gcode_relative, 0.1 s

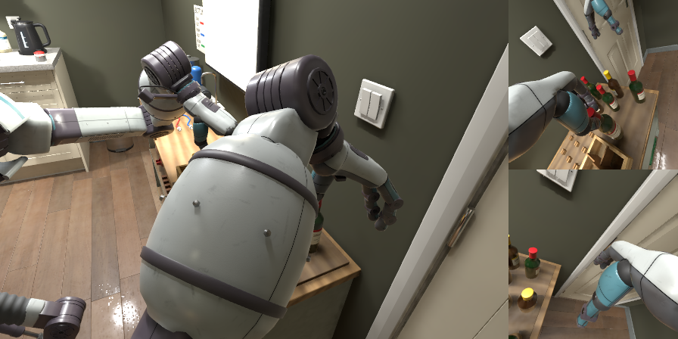R 852 -172 1069, 0 0 -100, 100 0 0, 119, tips 21 -13 152, 30 130 154, 6 130 155. L 665 106 1026, 4 -2 -100, -91 42 -5, 14, tips 21 -39 153, 30 -75 155, 6 -71 154. Base. Camera 636 -504 1397, 16 83 -54, 99 -17 4

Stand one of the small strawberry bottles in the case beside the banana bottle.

T2 G91 G1 X1.4 Y17.8 Z13.7 A0.0 B0.0 C0.0 S0.1
